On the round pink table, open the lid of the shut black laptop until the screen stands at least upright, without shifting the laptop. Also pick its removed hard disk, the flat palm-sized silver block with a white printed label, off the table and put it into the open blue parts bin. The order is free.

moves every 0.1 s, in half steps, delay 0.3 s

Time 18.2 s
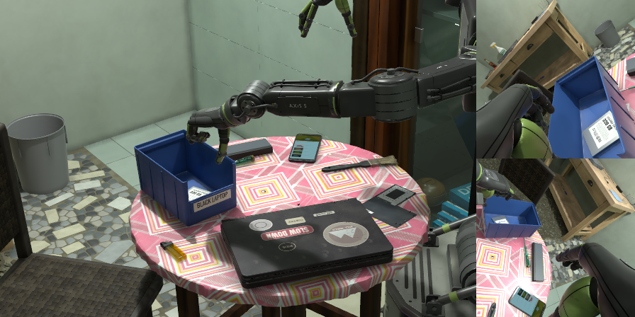C528 R543663707500600500401500517096t515488623i521606624m504606625r487607622l472604602e579629778 L471713654472595510574528439041t515494621i516421613m506456574r490460566l479461560e571663600

L570508409511512503500t500498501i501503499m500500499r500500499l500500499
L570510411511512503500t500498497i500501499m500500499r501500500l501500500
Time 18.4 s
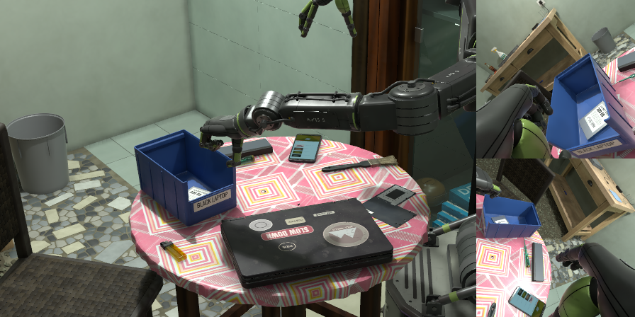C528 R543663708500600500401500517096t515488623i521606624m504606625r487607622l472604602e579630778 L478714645470594515571532437032t516486611i516422609m506456574r490460566l479461560e580666592

L569516414509512504500t500497499i500503499r500500499l500500499
L567520415510512505500t501499498i500499500m500500501r500500501l500500501
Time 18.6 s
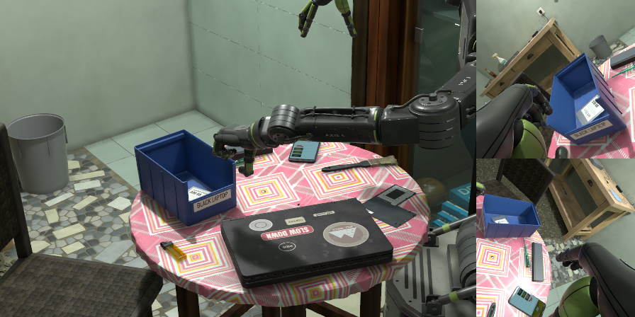C528 R543663708500600500401500517096t515488623i521606624m504606625r487607622l472604602e579630778 L486714635470593519567535435031t516485609i516422608m506456574r490460566l479461560e588669586

L567524415510512505500i500499500m500500501
L563524420509512504500
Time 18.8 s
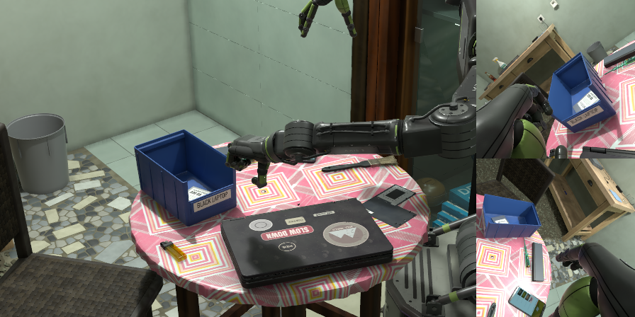C528 R543663707500600500401500517096t515488623i521606624m504606625r487607622l472604602e579630778 L493716626470592524564539433029t516484608i516424608m506456574r490460566l479461559e596670582

L550520440507510503500
L535512462506506501500l501500499
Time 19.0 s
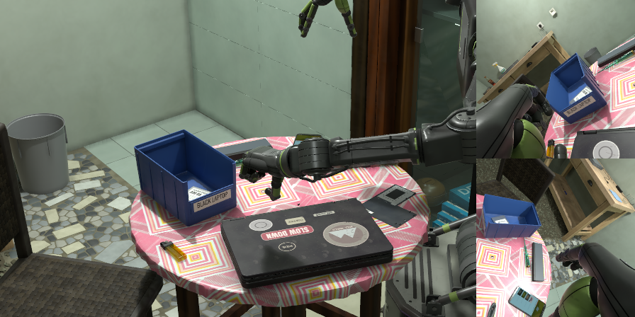C528 R543663708500600500401500517096t515488623i521606624m504606625r487607622l472604602e579630778 L500719617469590529560543432028t516483607i516424608m506456574r490460566l478461560e602670579

L527510471503504501500
L525510472503504501500
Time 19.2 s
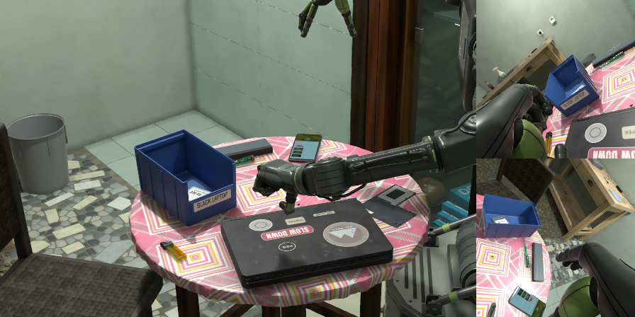C528 R543663707500600500401500517096t515488623i521606624m504606625r487607622l472604602e579630778 L507721609469589533557546431028t516483607i516423608m506456574r490460566l478461560e605670578

L526510474503506501500
L528512473503506501500
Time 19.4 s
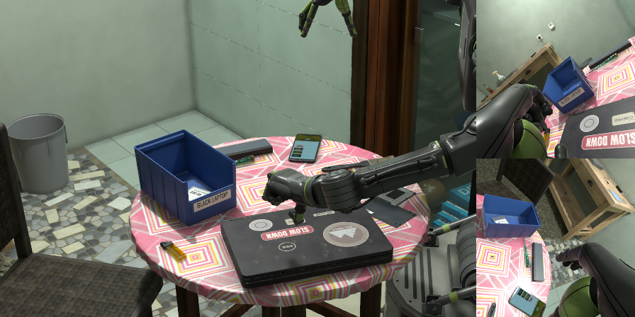C528 R543663708500600500401500517096t515488623i521606624m504606625r487607622l472604602e579630779 L510723605469588536555547431028t516483607i516423608m506456574r490460566l479461560e607670577

L531514466504504502500
L537518458506504501500
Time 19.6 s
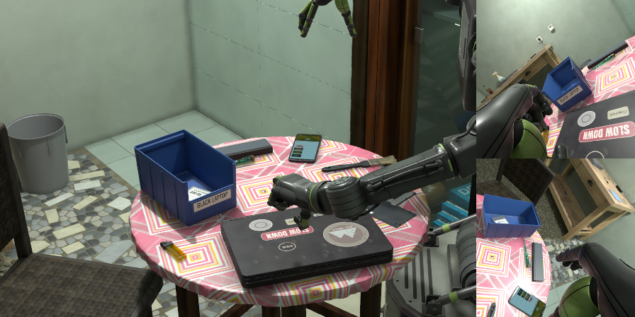C528 R543663708500600500401500517096t515488623i521606624m504606625r487607622l472604602e579630779 L513724602469588537554548431028t516483607i516423608m506456574r490460566l479461559e608671577

L540520454506506501500
L538520455505508504500e508540505
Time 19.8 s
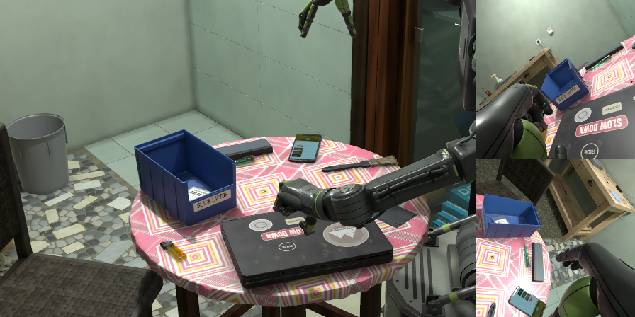C528 R543663708500600500401500517096t515488623i521606624m504606625r487607622l472604602e579630778 L515725599469587539552549430028t516483607i516423608m506456574r490460566l479461559e609673577

L540522454505508504500e503550508
L531516466504504500500e501538509
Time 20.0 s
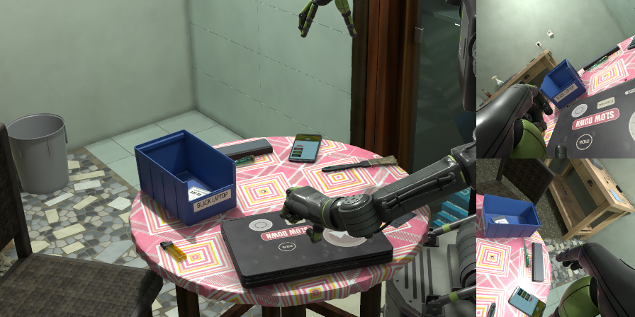C528 R543663708500600500401500517096t515488623i521606624m504606625r487607622l472604602e579630779 L519728594469586541550551430028t516483607i516423608m506456574r490460566l479461559e611676577

L515504486502502499500e499516506
hold
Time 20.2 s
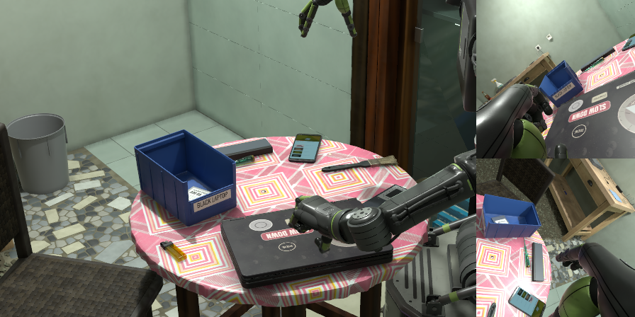C528 R543663708500600500401500517096t515488623i521606624m504606625r487607622l472604602e580630778 L523730589469584544547554430028t516483607i516423608m506456574r490460566l479461559e611681578

hold
hold
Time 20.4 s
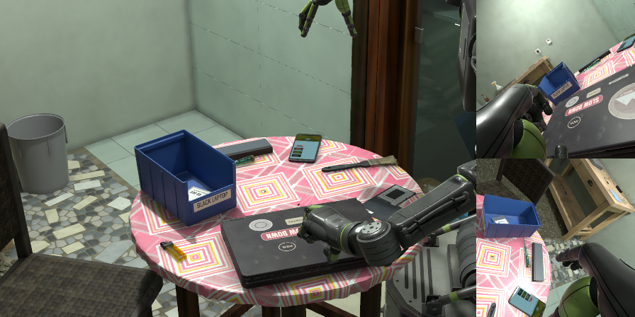C528 R543663707500600500401500517096t515488623i521606624m504606625r487607622l472604602e579630779 L526731586469584545547555431028t516483607i516423608m506456574r490460566l479461559e611683578

hold
L500516507508500505500
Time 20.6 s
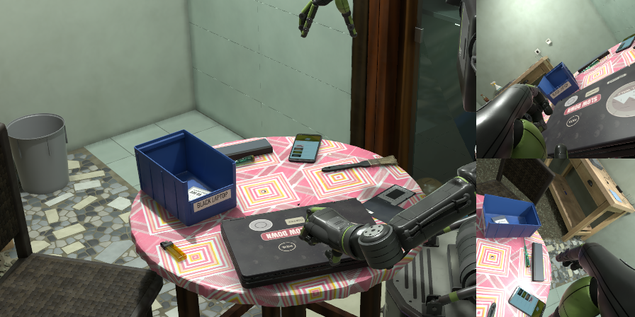C528 R543663708500600500401500517096t515488623i521606624m504606625r487607622l472604602e579630779 L526732586470584545546555430028t516483607i516423608m506456574r490460566l479461559e611683578

L499536513515500509500e487566525
L499550517519500512500e479582534
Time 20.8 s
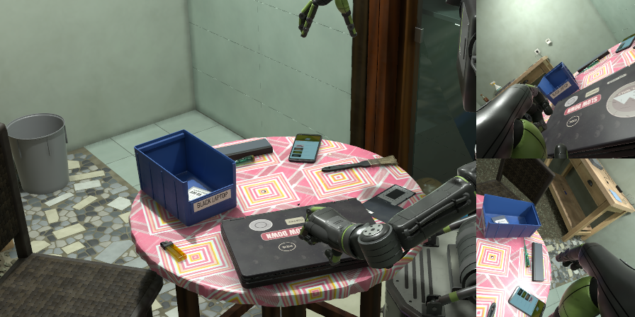C528 R543663708500600500401500517096t515488623i521606624m504606625r487607622l472604602e579630779 L526732586470584545546555430028t516483607i516423608m506456574r490460566l479461559e611683578

L499550517519500512500e472576541
L499542522514502510500e472560539
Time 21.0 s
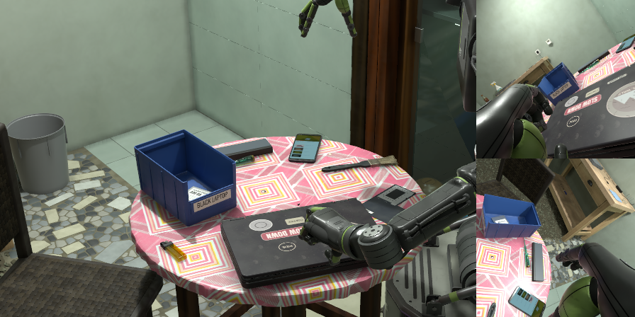C528 R543663708500600500401500517096t515488623i521606624m504606625r487607622l472604602e579630778 L526734587468581548545558432028t516483607i516423608m506456574r490460566l479461559e610689580

L499532524510502508500e481542531
L499518522e495526518
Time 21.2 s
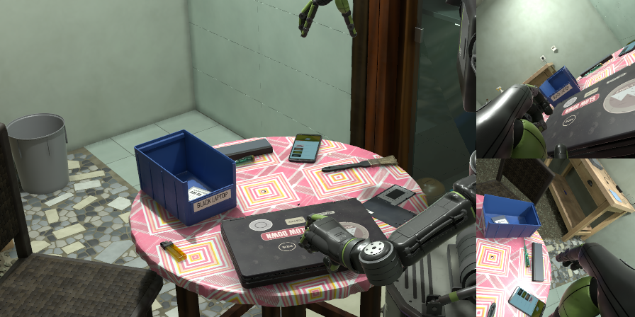C528 R543663708500600500401500517096t515488623i521606624m504606625r487607622l472604602e579630778 L525740589464576554542565437028t516483607i516423608m506456574r490460566l479461559e607697585

L500508519e504516510
L500502514e506510506
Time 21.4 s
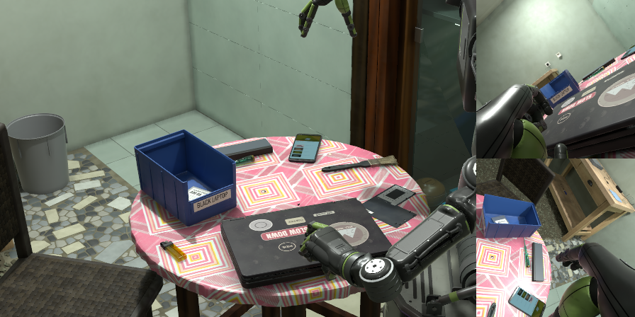C528 R543663708500600500401500517096t515488623i521606624m504606625r487607622l472604602e579630778 L525744591462572558539569440028t516483607i516423608m506456574r490460566l479461559e605702588

L501498509e505508504
L501494506e502506503
